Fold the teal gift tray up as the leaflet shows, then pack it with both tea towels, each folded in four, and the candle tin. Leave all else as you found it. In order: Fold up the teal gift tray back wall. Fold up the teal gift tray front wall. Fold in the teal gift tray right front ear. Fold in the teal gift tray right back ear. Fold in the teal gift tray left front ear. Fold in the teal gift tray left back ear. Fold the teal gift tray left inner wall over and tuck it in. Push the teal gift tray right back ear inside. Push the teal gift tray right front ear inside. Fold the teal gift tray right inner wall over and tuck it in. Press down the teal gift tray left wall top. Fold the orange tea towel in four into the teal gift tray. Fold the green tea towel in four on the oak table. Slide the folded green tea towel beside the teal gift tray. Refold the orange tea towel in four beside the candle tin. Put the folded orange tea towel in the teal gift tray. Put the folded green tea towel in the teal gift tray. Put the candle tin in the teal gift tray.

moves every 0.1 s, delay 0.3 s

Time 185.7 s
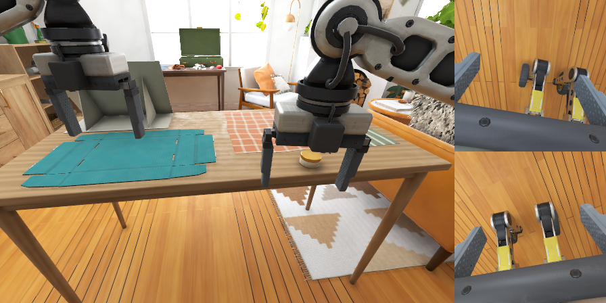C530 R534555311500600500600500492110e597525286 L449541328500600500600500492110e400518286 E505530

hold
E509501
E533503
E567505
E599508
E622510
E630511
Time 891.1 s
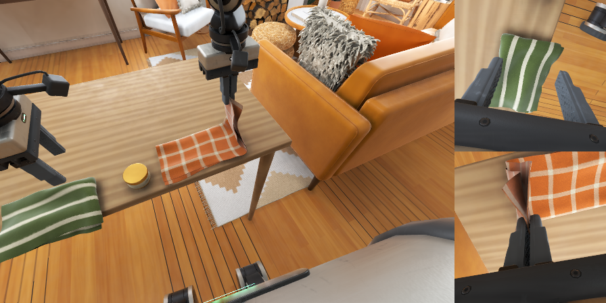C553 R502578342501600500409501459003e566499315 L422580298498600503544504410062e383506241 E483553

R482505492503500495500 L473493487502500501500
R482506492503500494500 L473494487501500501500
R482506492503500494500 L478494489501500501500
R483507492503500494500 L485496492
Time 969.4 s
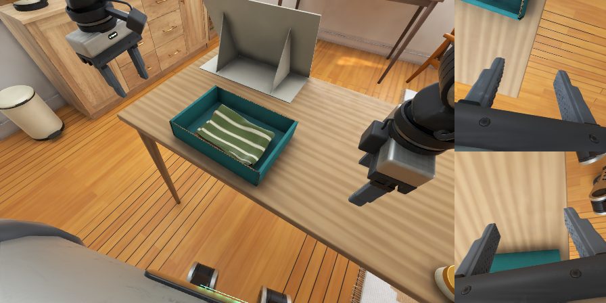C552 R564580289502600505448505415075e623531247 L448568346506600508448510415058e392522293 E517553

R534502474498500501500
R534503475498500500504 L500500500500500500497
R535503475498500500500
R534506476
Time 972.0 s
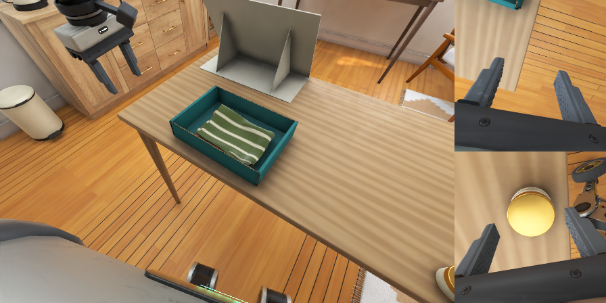C552 R611606254500600500448499415077e626527187 L446567346505600507448509415060e391522292 E517553

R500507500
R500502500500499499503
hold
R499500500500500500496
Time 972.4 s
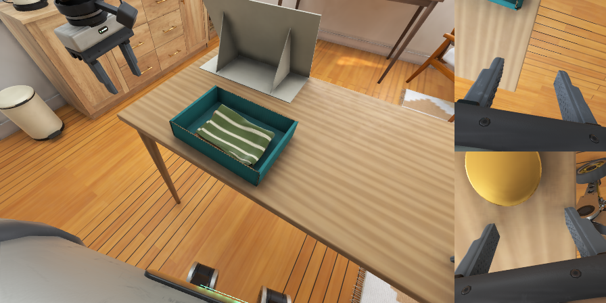C552 R611614254500600500448499415077e627529190 L446567346504600507448509415060e391522292 E517553

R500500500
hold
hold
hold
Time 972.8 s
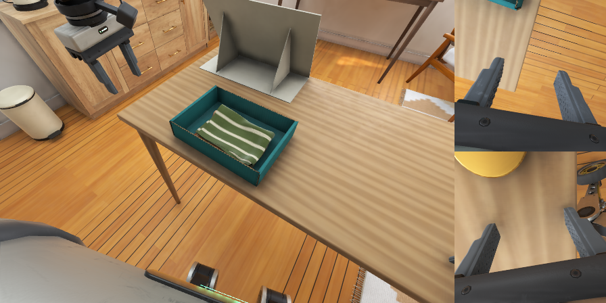C552 R611614254500600500448500415076e627529191 L446567346504600507448509415060e391522292 E517553

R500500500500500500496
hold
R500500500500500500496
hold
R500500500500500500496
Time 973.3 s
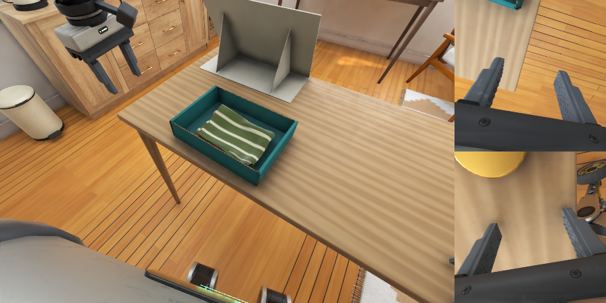C552 R611614254500600500448500415072e627529191 L446567346504600507448509415060e391522292 E517553

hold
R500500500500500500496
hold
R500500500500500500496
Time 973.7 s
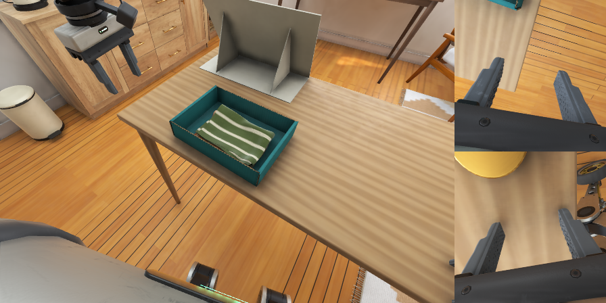C552 R611614254500600500448500415064e627529191 L446567346504600507448509415060e391522292 E517553

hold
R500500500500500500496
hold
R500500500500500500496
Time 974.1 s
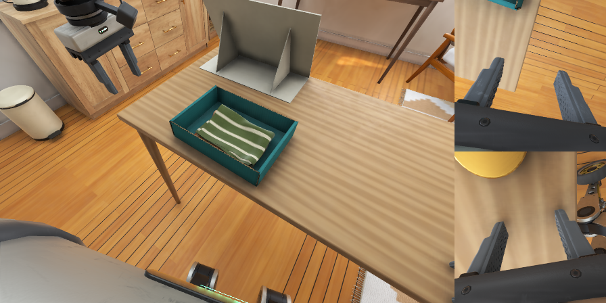C552 R611614254500600500448500415056e627529191 L446567346504600507448509415060e391522292 E517553

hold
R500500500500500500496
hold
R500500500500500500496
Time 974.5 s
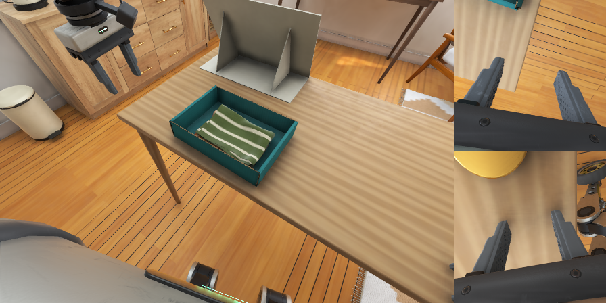C552 R611614254500600500448500415048e627529191 L446567346504600507448509415060e391522292 E517553

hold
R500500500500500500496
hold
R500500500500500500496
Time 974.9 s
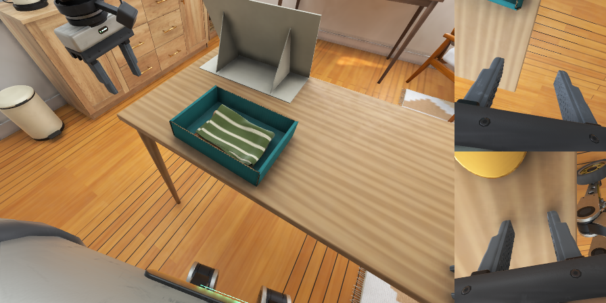C552 R611614254500600500448500415040e627529191 L446567346504600507448509415060e391522292 E517553

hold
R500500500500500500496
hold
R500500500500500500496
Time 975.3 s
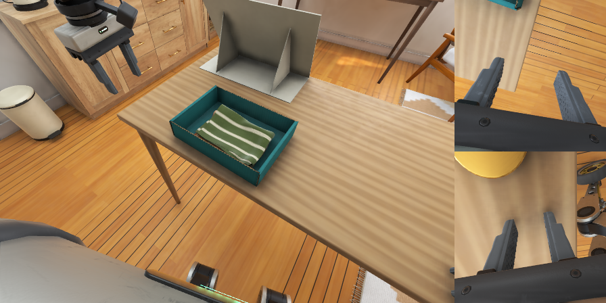C552 R611614254500600500448500415032e627529191 L446567346504600507448509415060e391522292 E517553

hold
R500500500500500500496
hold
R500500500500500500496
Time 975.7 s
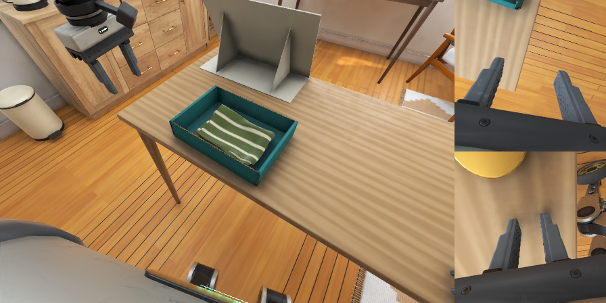C552 R611614254500600500448500415024e627529191 L446567346504600507448509415060e391522292 E517553

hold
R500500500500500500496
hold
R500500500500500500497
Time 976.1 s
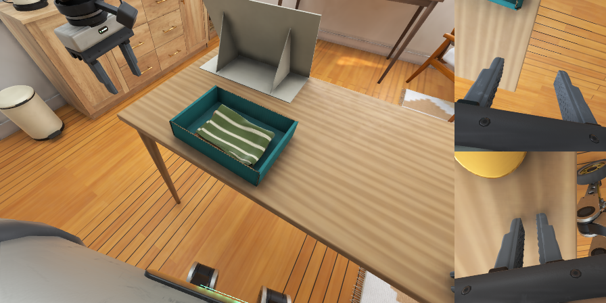C552 R611614254500600500448500415016e627529191 L446567346504600507448509415060e391522292 E517553

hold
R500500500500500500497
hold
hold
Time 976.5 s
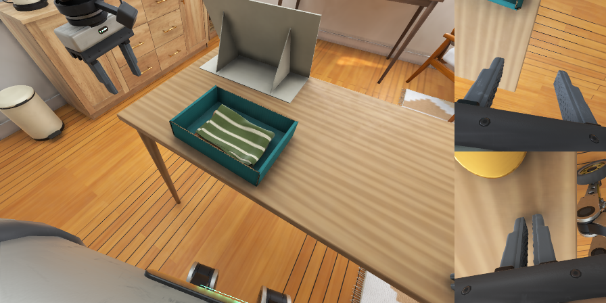C552 R611614254500600500448500415008e627529191 L446567346504600507448509415060e391522292 E517553

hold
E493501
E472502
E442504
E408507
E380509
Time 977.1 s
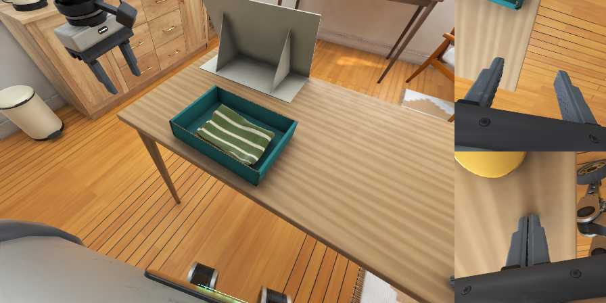C553 R611614255500600500448500414000e627529191 L445567346504600507448509415060e391522292 E517553

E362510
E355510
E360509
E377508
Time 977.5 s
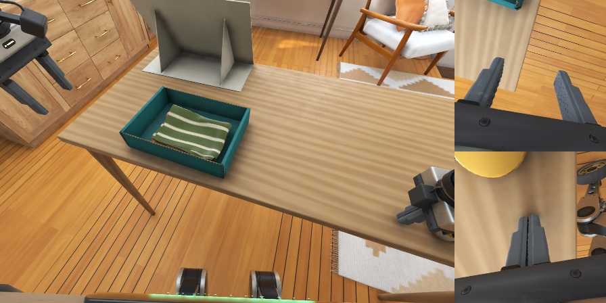C554 R597613289500600500479500402000e633528234 L410566321502600508479509403060e377521252 E498554

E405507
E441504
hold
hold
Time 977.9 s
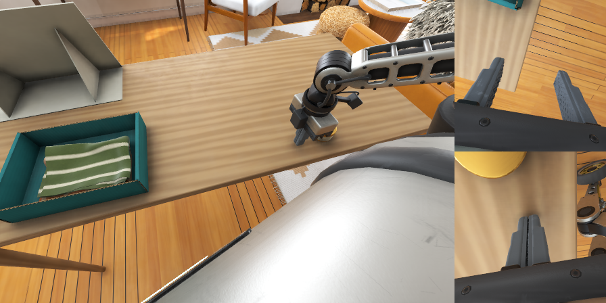C556 R546612332500600500539500408000e606527308 L374565252497600508538509408060e386520177 E463556

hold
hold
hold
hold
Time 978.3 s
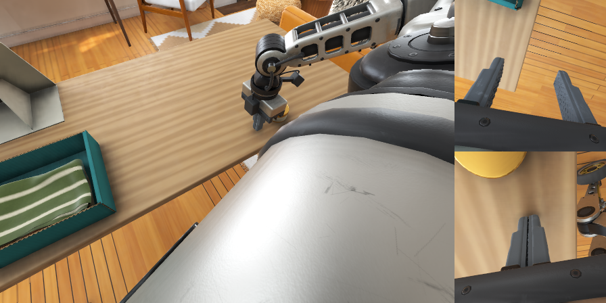C557 R524612339500600500556500417000e589527327 L372565226495600507556509417060e399520155 E452557

R500494501499500501510
R501488501499500502528
R502482502499500502500e509499491 Le500500499
R503479502498500502517
R503478504498500503500
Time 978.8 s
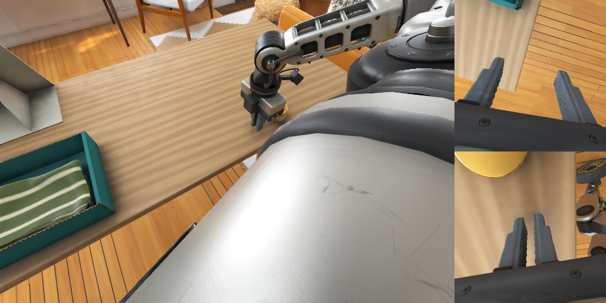C557 R524610339499600499557500418024e589527327 L372565225495600507556509418060e399520154 E451557

R505479505498500503512
R508483508498500503500
R512488510498500503510
R515493513498500503500
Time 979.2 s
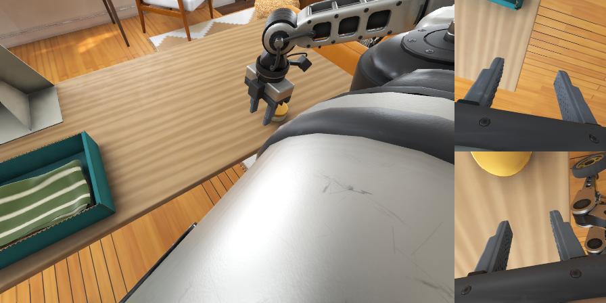C557 R525601341495600497557500418057e593526323 L372565225495600507556509418060e399520154 E451557

R517495515497500503509
R518497515497500504500
R519497515498500504509e506501490
R519498515498500503500e505502492
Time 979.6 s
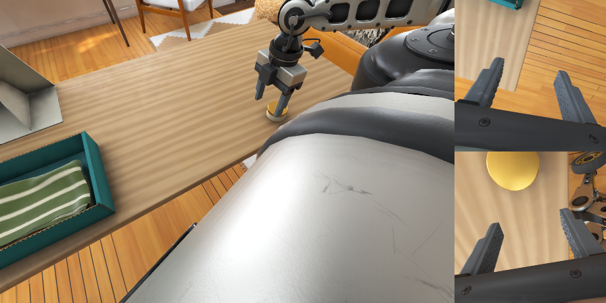C557 R531597346491599494557500418076e597524318 L372565226495600507556509418060e399520154 E451557

R518498514498500503505e504502494
R515498512498500503500
R511499508
R506500504
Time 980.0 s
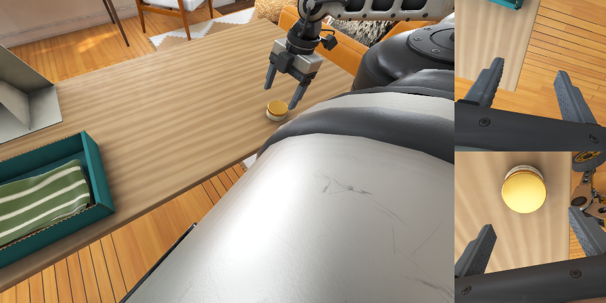C557 R539595352485598490557500418090e600523313 L372564226495600507556509418060e399520154 E451557

R502500502500500500500
R500500500
hold
R500500500500500500503
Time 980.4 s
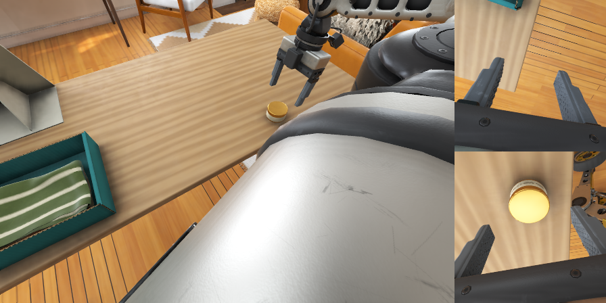C557 R543595355483598488557500418090e601524312 L372566225495600507556509418060e399520154 E451557

R500502500
R499505500
R499506500500500500496
R499506501
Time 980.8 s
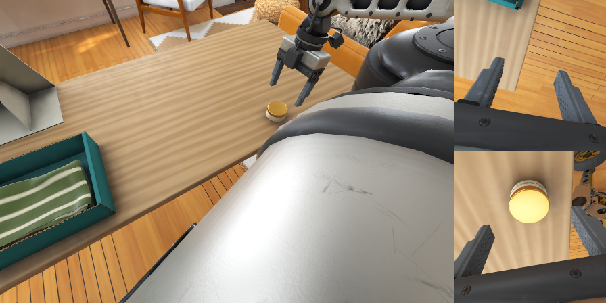C557 R543595355483598488557500418093e601524312 L372565225495600507556509418060e399520154 E451557

R499506501500500500496
R500506500
R500505500
R499505500
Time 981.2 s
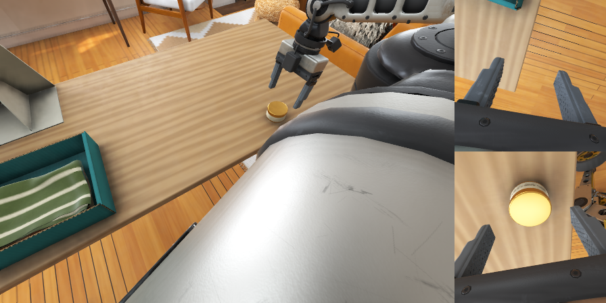C557 R542598355483598488557500418085e601524313 L372565226495600507556509418060e399520154 E451557

R499506500
R499506500
R499506500500500500496
R499506500
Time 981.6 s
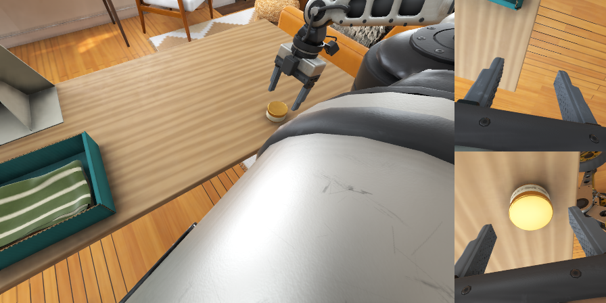C557 R542600355483598488557500418085e600524313 L372565225495600507556509418060e399520154 E451557

R500505499
R500505499
R499506500
R499506500
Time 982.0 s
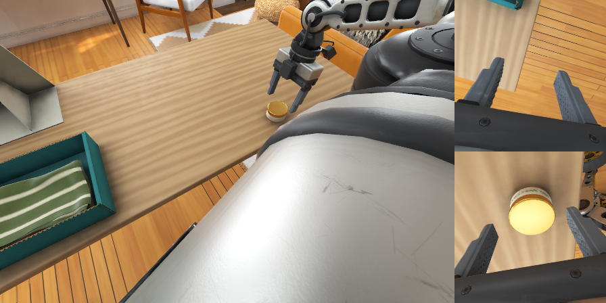C557 R542603355483598488557500418081e600525314 L372565225495600507556509418060e399520154 E451557

R499505500500500500503
R499505500500500500496
R499506500500500500496
R499506499
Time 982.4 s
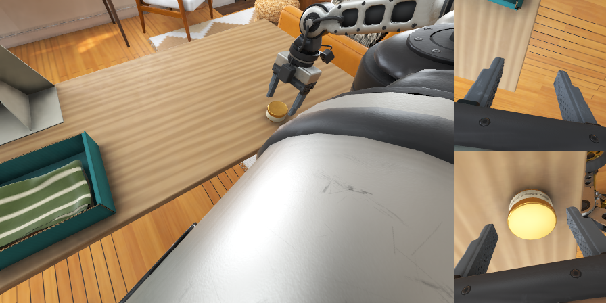C557 R541606355483598488557500418082e599525315 L372565226495600507556509418060e399520154 E451557

R499505499500500500496
R499505499
R499506499500500500497
R499506499
